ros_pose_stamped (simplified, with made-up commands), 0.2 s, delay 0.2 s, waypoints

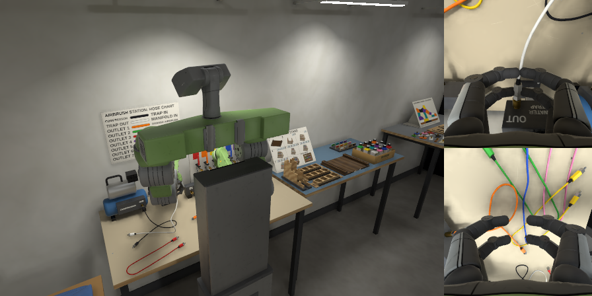R 445 -245 118, -1 0 -100, -99 13 1, 25, tips 19 -20 131, 18 21 131, -18 21 131, -18 -20 131. L 606 -11 100, 0 0 -100, 0 100 0, 0, tips 18 9 132, 18 -5 129, -18 -12 130, -18 11 130. Base. Camera -753 382 982, 81 -43 -39, -48 -88 -3
right_pose: {position: {x: 0.4455, y: -0.2454, z: 0.1177}, orientation: {x: 0.661, y: -0.751, z: -0.002, w: 0.003}}
right_gripper: {position: 0.0250}
right_thumb: {thumb_x: 0.0188, thumb_y: -0.0205, thumb_z: 0.1307}
right_index: {index_x: 0.0184, index_y: 0.0206, index_z: 0.1305}
right_middle: {middle_x: -0.0184, middle_y: 0.0210, middle_z: 0.1306}
right_ring: {ring_x: -0.0184, ring_y: -0.0201, ring_z: 0.1306}
left_pose: {position: {x: 0.6062, y: -0.0106, z: 0.0997}, orientation: {x: 0.001, y: -1.000, z: 0.000, w: 0.002}}
left_gripper: {position: 0.0000}
left_thumb: {thumb_x: 0.0183, thumb_y: 0.0094, thumb_z: 0.1318}
left_index: {index_x: 0.0184, index_y: -0.0049, index_z: 0.1295}
left_middle: {middle_x: -0.0184, middle_y: -0.0120, middle_z: 0.1298}
left_ring: {ring_x: -0.0184, ring_y: 0.0113, ring_z: 0.1300}
base: {forward: 0.0000, left: 0.0000, turn_left: 0.000}

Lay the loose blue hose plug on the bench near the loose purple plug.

right_pose: {position: {x: 0.4454, y: -0.1914, z: 0.1034}, orientation: {x: 0.686, y: -0.727, z: 0.000, w: -0.002}}
right_thumb: {thumb_x: 0.0188, thumb_y: -0.0204, thumb_z: 0.1307}
right_index: {index_x: 0.0184, index_y: 0.0205, index_z: 0.1306}
right_middle: {middle_x: -0.0184, middle_y: 0.0208, middle_z: 0.1305}
right_ring: {ring_x: -0.0184, ring_y: -0.0206, ring_z: 0.1307}
left_pose: {position: {x: 0.6032, y: -0.0111, z: 0.0996}, orientation: {x: 0.003, y: -1.000, z: 0.000, w: 0.003}}
left_gripper: {position: 0.0221}
left_thumb: {thumb_x: 0.0183, thumb_y: 0.0214, thumb_z: 0.1308}
left_index: {index_x: 0.0184, index_y: -0.0209, index_z: 0.1305}
left_middle: {middle_x: -0.0184, middle_y: -0.0210, middle_z: 0.1308}
left_ring: {ring_x: -0.0184, ring_y: 0.0213, ring_z: 0.1310}
base: {forward: 0.0000, left: 0.0001, turn_left: 0.000}
